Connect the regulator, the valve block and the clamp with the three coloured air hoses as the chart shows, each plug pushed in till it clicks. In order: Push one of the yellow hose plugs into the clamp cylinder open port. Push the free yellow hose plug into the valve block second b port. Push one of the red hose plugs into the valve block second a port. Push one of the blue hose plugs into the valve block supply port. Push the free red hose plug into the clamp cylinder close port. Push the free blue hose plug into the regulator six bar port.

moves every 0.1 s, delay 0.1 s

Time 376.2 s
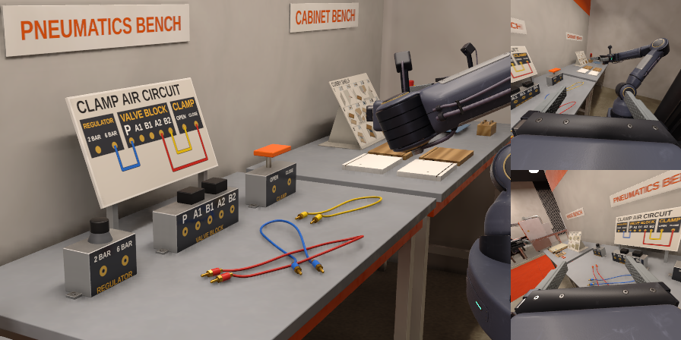C513 R598550687407507464466516593110e688517644 L568543562526507596597495475110e624507502

hold
B504501496
B513504487
B526508474
L496501499 B538511462
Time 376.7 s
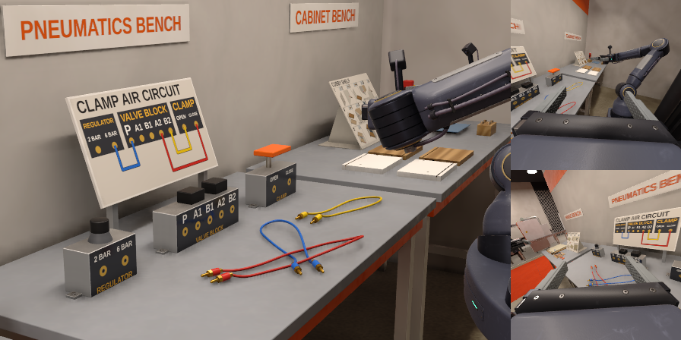C513 R599550688406507467468515593110e687517643 L565543564528507596596495472110e620507502

R496500499 B549514452
B555515446
B560516440
B559516440
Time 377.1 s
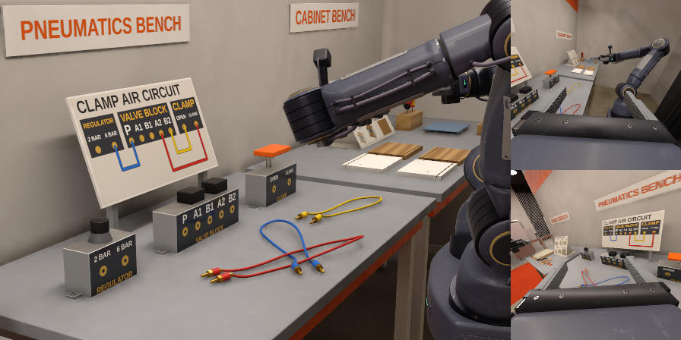C513 R592550691402507481482516597110e674517635 L540544573542507591591495458110e589507505

B559516441
B554515446
B546513455
B535510465
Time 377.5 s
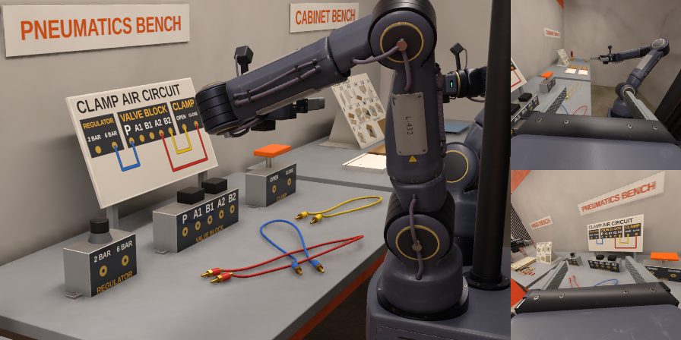C513 R586550696400507498499516599110e658517627 L515544589557507582582495444110e552507513

B522506477
B510503490
hold
hold
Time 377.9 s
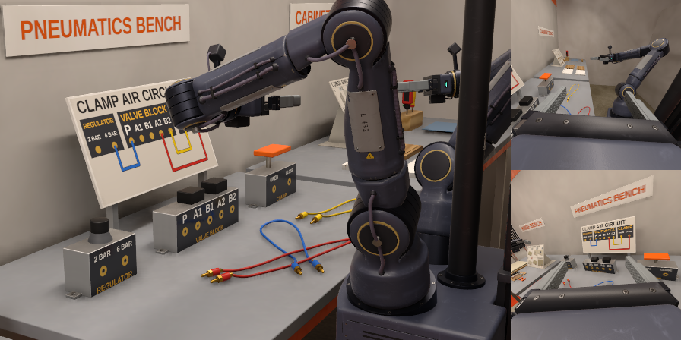C513 R585550698400507503504516599110e651517624 L508543595561507579579495439110e537507519

hold
hold
R497502501505499497495
R495505501510497494489 L501499499
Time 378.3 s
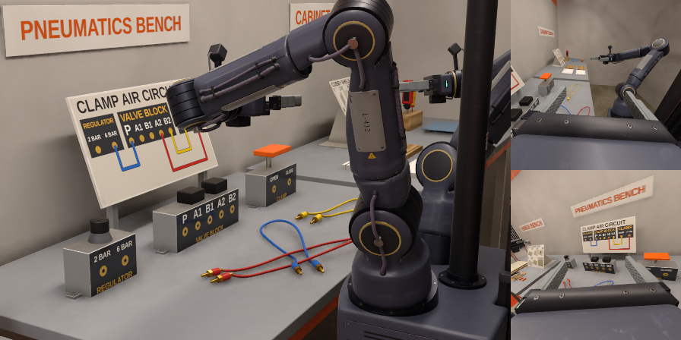C513 R585550698400507503504515599110e651517624 L508543595561507579579495439110e537507519

R493506502514496491500
R491507503515495490483
R491508504516494491500
R491509504516494491494
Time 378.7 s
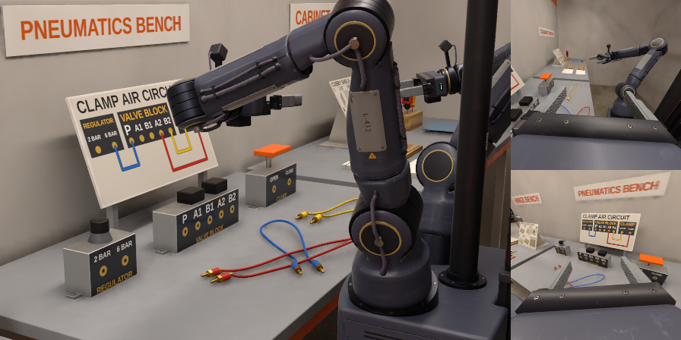C513 R581553700402520499498494600093e650516626 L508543595561507579579495439110e537507519

R492509504515494491500
R492509503515493491493
R492509504515492491500
R493509504515491492494
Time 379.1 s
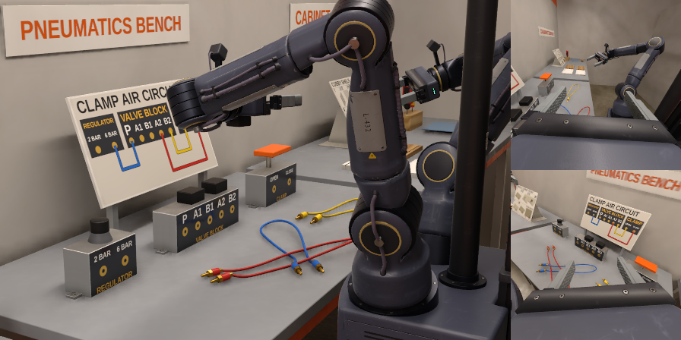C513 R578557701406534496486472595080e649515630 L508543595561507579579495439110e537507519

R492510504516490492500
R493509504515491492493
R493509504514490493500
R493510504514490493494
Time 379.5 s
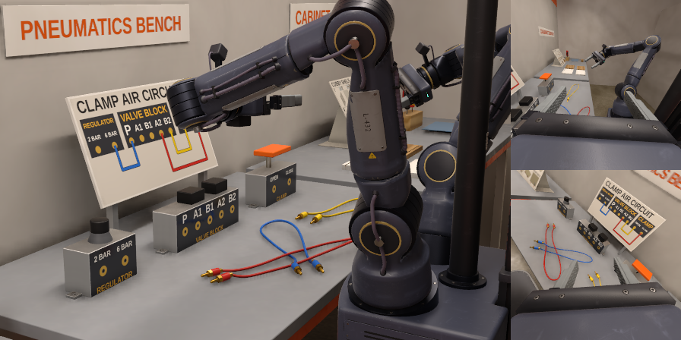C513 R574561703412546492468455583067e646514635 L508543595561507579579495439110e537507519

R493510505514489493500
R494510505514489493493
R494510505514488494500
R493510505514487494493
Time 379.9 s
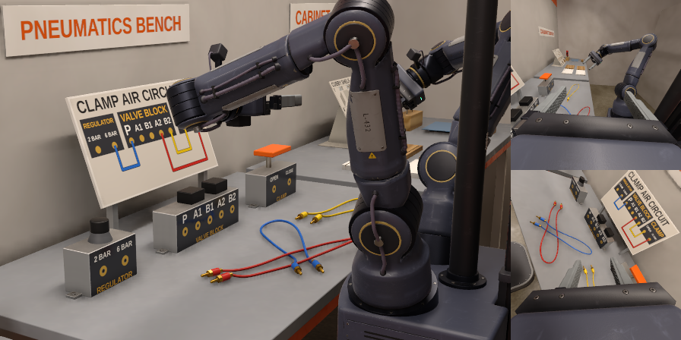C513 R571566706419557488450443565054e643512640 L508543595561507579579495439110e537507519

R493511504513487494500
R494511505513487494494
R494511505512486495500
R494510505512486495493
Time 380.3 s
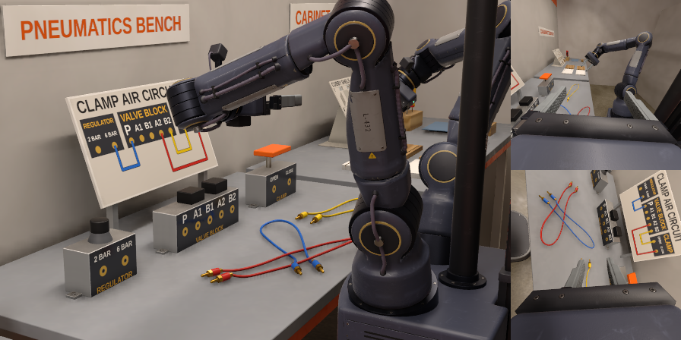C513 R568571708427567485434437542041e638511646 L508543595561507579579495439110e537507519

R494511505512485495500
R494511505512485496497
R494511505511485496500
R493511505511485496500
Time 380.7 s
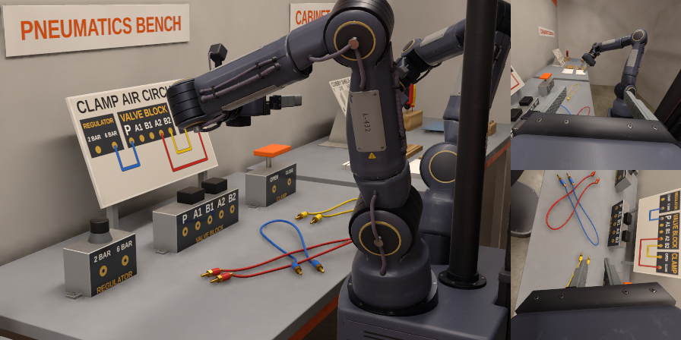C513 R566576711435574482424437515031e630509651 L508543595561507579579495439110e537507519

R494511506511484497500
R494511506510484497500
R494512505509484497500
R494511505509484498500
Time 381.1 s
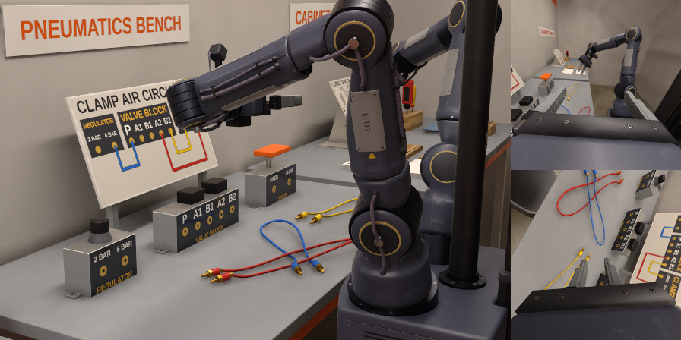C513 R563581713444580479420441487031e620507655 L508543595561507579579495439110e537507519

R494512505510483498500 L501500499
R494512505509483498500
R494512506509483499500
R494512506508483499500
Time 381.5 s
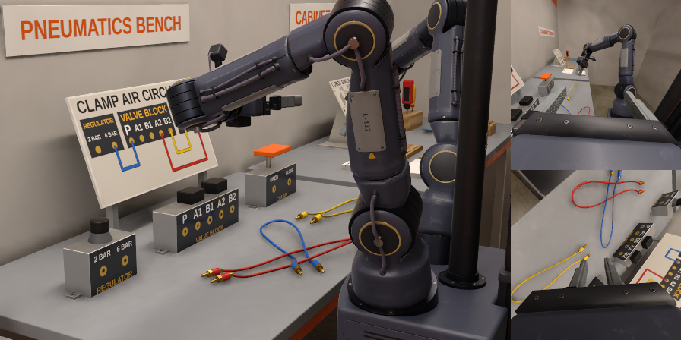C513 R560586716452585477426447459031e609507659 L508543595561507579579495439110e537507519

R494512505508482499500
R494512505508482500500
R494512505508482500500e479505508
R494511505507482500500
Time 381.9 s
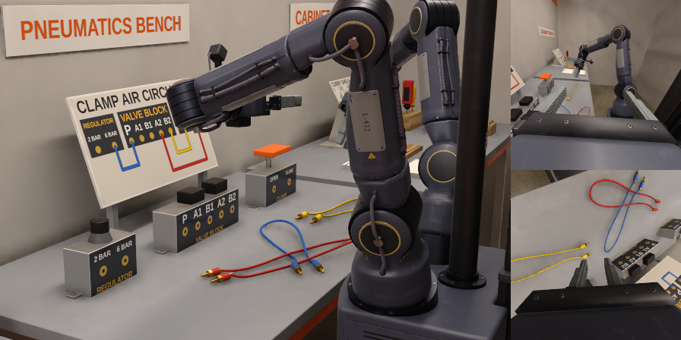C513 R557592719459588475440454435031e600508663 L508544595561507579579495439110e537507519

R493512505507482500500
R493513505507482501500
R494513505506482501500
R494512505506482501500
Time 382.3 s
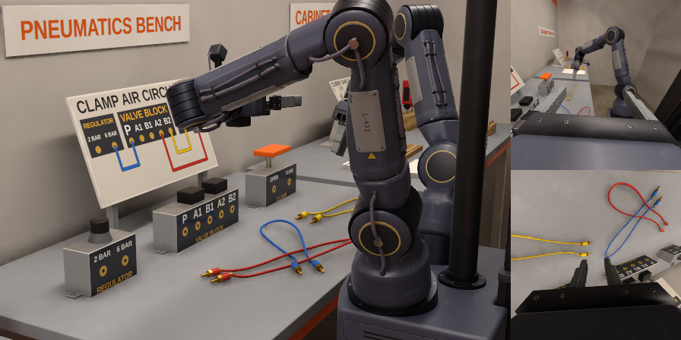C513 R553598721466590474460461417031e592511667 L508543595561507579579495439110e537507518

R493512505506482502500
R493513505506482502500
R492513505506482502500
R492513505505481502500
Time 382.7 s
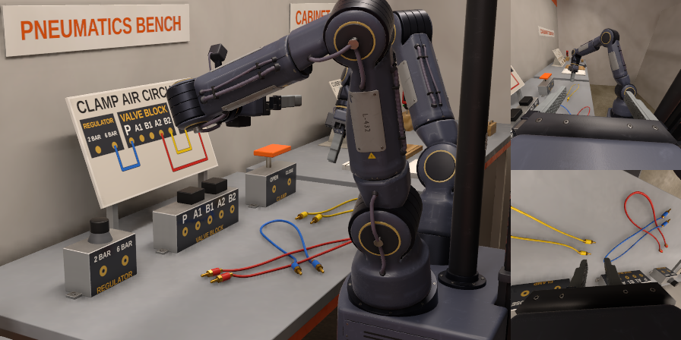C513 R550603724471592473485468406031e587514671 L508543595561507579579495439110e537507518

R492513504505481503500
R493513504505482503500
R493513504505482504500
R493513505505482504500
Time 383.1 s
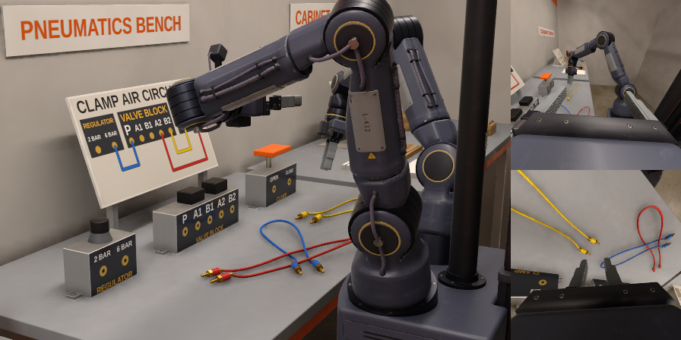C513 R547609726475593472514475404031e583518675 L508543595561507579579495439110e537507518

R492513505505482504500
R491513504505482504500e489510509
R492513504504482504500e489510509
R492513504504482505500e492510509
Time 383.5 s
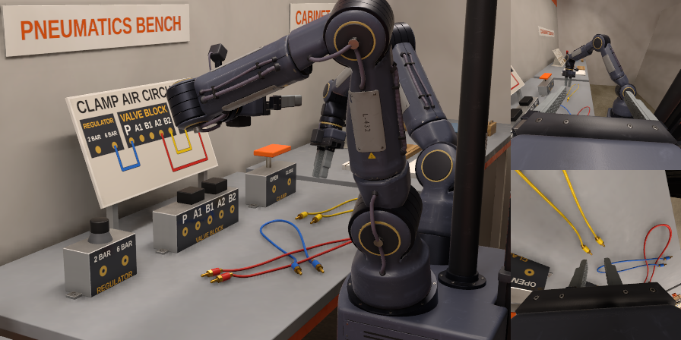C513 R543615728477593472540483410031e579522679 L508543595561507579579495439110e537507518

R492513505504482505500
R492513504504482505500
R492513504504482506500
R492513504504483506500
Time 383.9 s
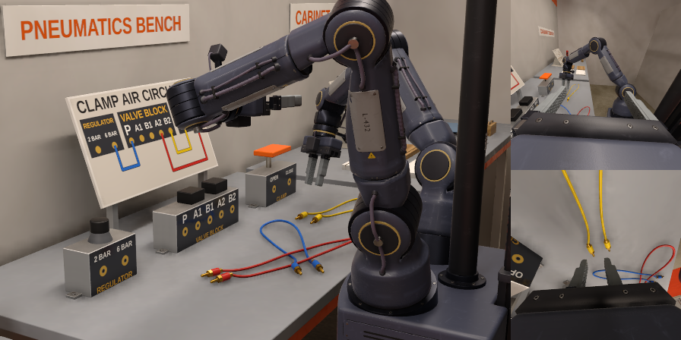C513 R539621730478593471564491424031e576526683 L508544595561507579579495439110e537507518

R493511504504486505500
R495508502503489504500
hold
R500500500501498501500
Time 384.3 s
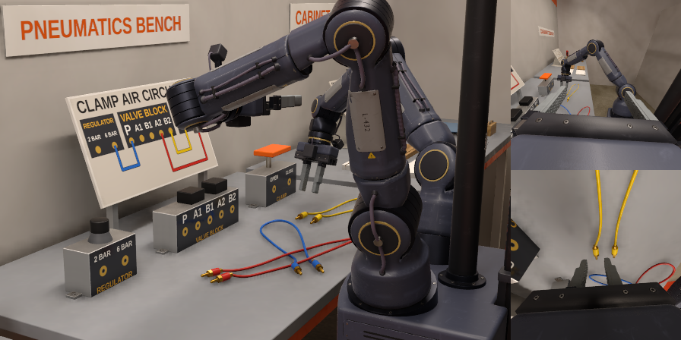C513 R536626732478593471578499438031e575530687 L508543595561507579579495439110e537507518

hold
hold
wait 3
R501498499
R502498499
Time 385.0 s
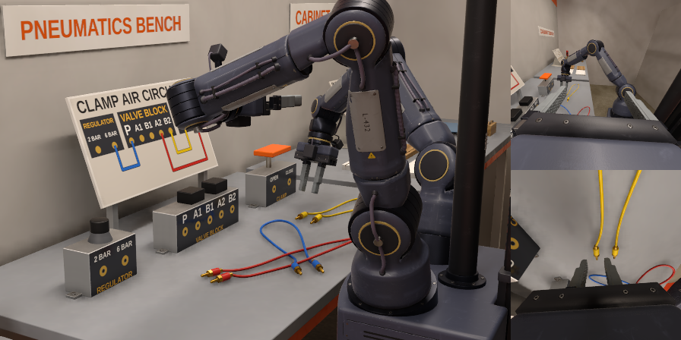C513 R536626732478593471579500438031e575530687 L508543595561507579579495439110e537507518

hold
hold
hold
R498512495500501500500
R495525491500502500500
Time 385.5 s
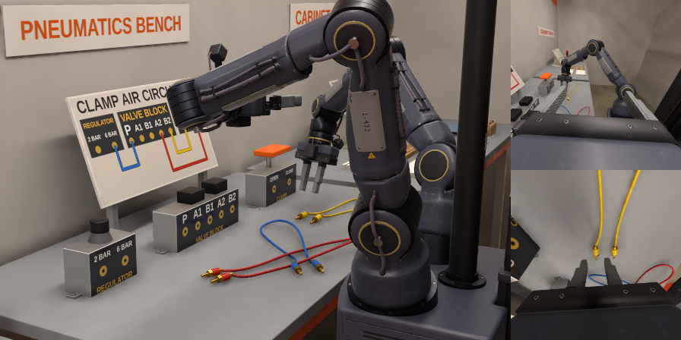C513 R536626732478593471579500438031e575530687 L508543595561507579579495439110e537507518

R495528490
R496523493501501500500
R497516494
R498510496
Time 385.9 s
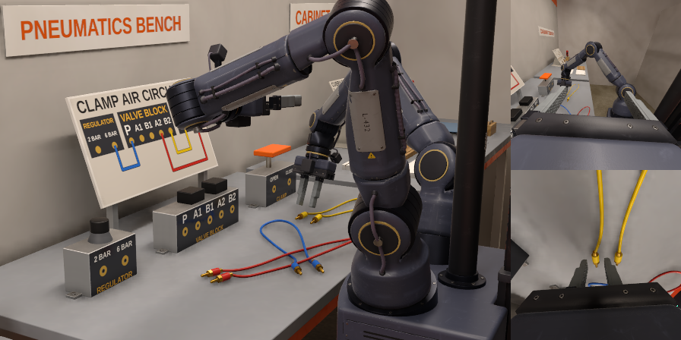C513 R534636729477593472577500437031e573533689 L508543595561507579579495439110e537507518

R499507497
R499506498e494504500
R499504497
R499503497
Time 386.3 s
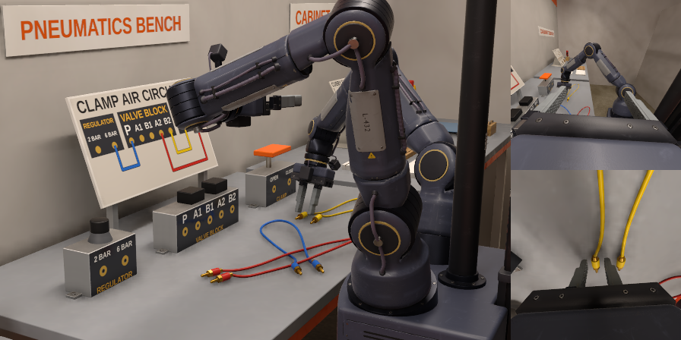C513 R533640728477593472577500437031e571535689 L508543595561507579579495439110e537507518

R500503498
R500503499
R500502499
R500502499
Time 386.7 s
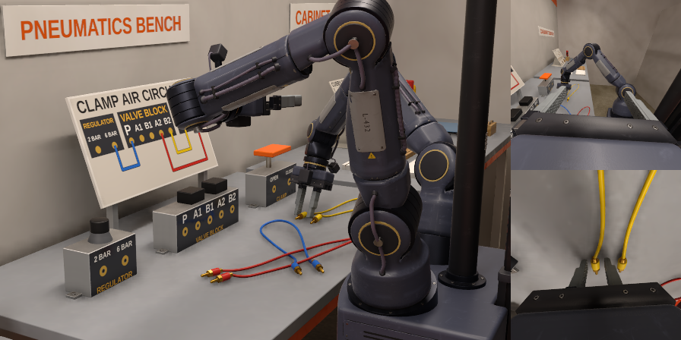C513 R533642727477593472577500437031e570535689 L508543595561507579579495439110e537507518

hold
hold
hold
R501500499
R501499500500500500469
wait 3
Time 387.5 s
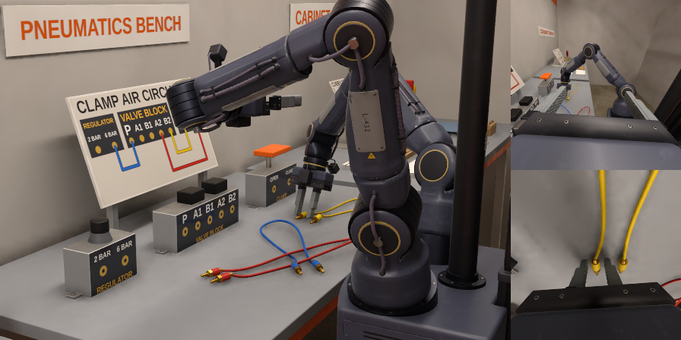C513 R533642727477593472577500437031e570536689 L508544595561507579579495439110e537507518

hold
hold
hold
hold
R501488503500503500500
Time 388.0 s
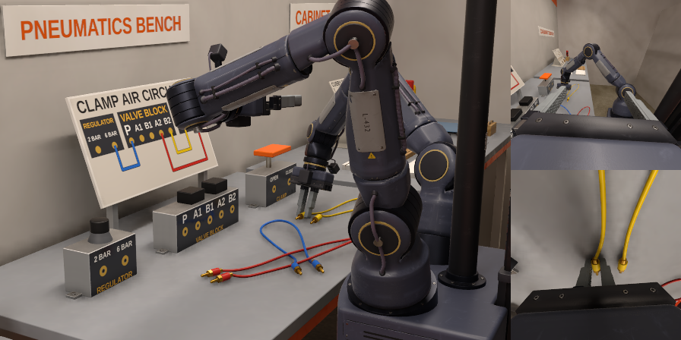C513 R533642727477593472577500437015e570536689 L508543595561507579579495439110e537507518

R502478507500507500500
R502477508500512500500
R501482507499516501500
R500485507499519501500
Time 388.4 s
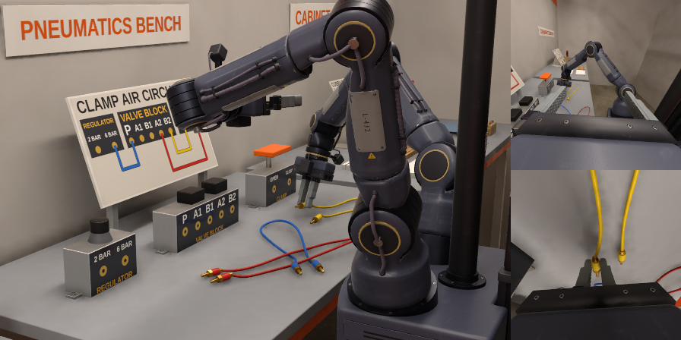C513 R533635730474593475568500427016e572532688 L508543595561507579579495439110e537507518

R501486508500519501500
R502486509500519501500
R502487511500519501500
R502489512500519500500
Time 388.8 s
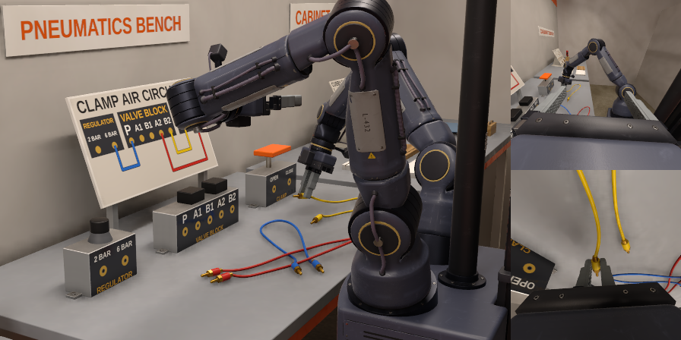C513 R534629734466593483545500411015e576528685 L508543595561507579579495439110e537507518

R503491513500518500500e498496495
R503494515500519501500
R503498516500519501500
R503501516500519501500
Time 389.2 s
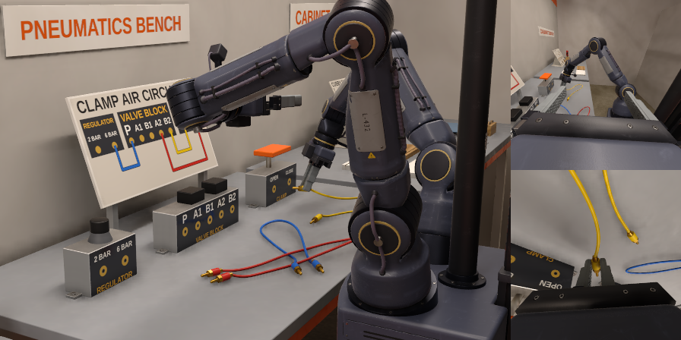C513 R534626740462592493518500402015e576526683 L508543595561507579579495439110e537507518

R502502516501518501500
R501504516501519501500
R498505515500519501500
R495506514500518501500
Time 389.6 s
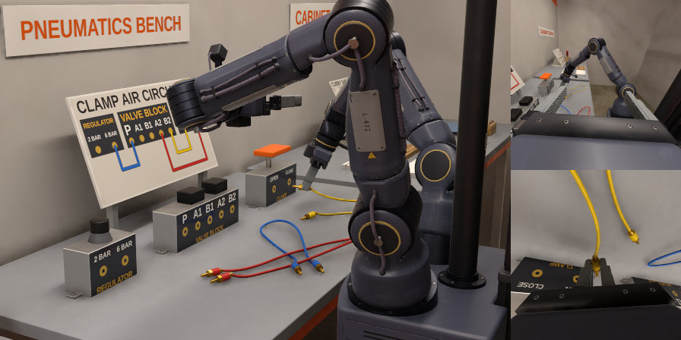C513 R535628747461592505490500401015e575527684 L508543595561507579579495439110e537507518

R493506513501519501500
R492506511501519500500
R491506509501517500500e482507495
R490507507500514501500e482509497
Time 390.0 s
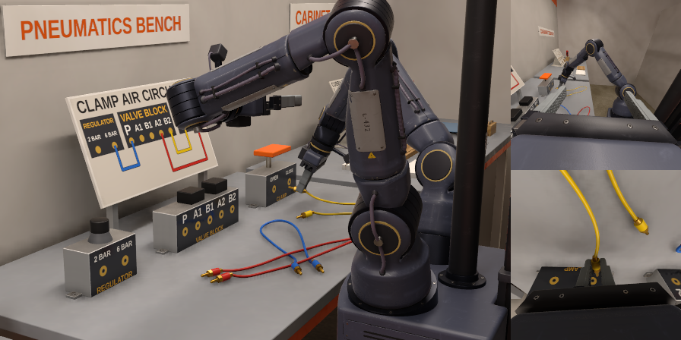C513 R532631753463592516463501407015e570529683 L508543595561507579579495439110e537507518

R490506506500510501500
R494503504501505500500
R498501501
hold
